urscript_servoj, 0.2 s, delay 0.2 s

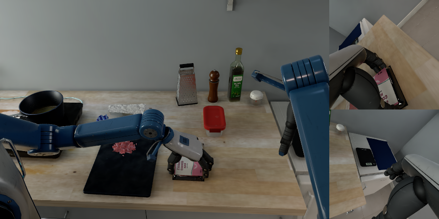R joints 74 49 -59 99 -124 83 -137, 832 -293 347, 0 0 -100, 100 0 0, 136, tips 21 -15 175, 30 148 177, 6 149 178, -18 150 173, -40 147 146. L joints 33 24 -46 103 31 -70 2, 717 34 24, 10 10 -99, -70 71 0, 110, tips 21 -3 177, 33 -136 179, 9 -133 178, -14 -61 79, -31 -59 72. Torso joints 540. Camera 151 -539 916, 51 63 -59, 76 -65 -4
servoj([1.2897, 0.8475, -1.0279, 1.7348, -2.1665, 1.4546, -2.3868]) # right
rq_move(0) # right
set_thumb([0.021, -0.015, 0.175]) # right
set_index([0.030, 0.148, 0.177]) # right
set_middle([0.006, 0.149, 0.178]) # right
set_ring([-0.018, 0.150, 0.173]) # right
set_little([-0.040, 0.147, 0.146]) # right
servoj([0.5695, 0.4236, -0.8105, 1.7990, 0.5388, -1.2246, 0.0388]) # left
rq_move(49) # left
set_thumb([0.021, -0.003, 0.177]) # left
set_index([0.033, -0.136, 0.179]) # left
set_middle([0.009, -0.133, 0.178]) # left
set_ring([-0.014, -0.061, 0.079]) # left
set_little([-0.031, -0.059, 0.072]) # left
set_torso([0.540])

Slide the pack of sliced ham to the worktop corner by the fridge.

servoj([1.2897, 0.8467, -1.0282, 1.7339, -2.1673, 1.4542, -2.3868]) # right
servoj([0.6284, 0.2663, -0.8626, 1.6734, 0.4543, -1.2425, 0.0812]) # left
rq_move(77) # left
set_thumb([0.022, -0.012, 0.178]) # left
set_index([0.034, -0.135, 0.179]) # left
set_middle([0.009, -0.125, 0.178]) # left
set_ring([-0.015, -0.062, 0.079]) # left
set_little([-0.030, -0.059, 0.072]) # left
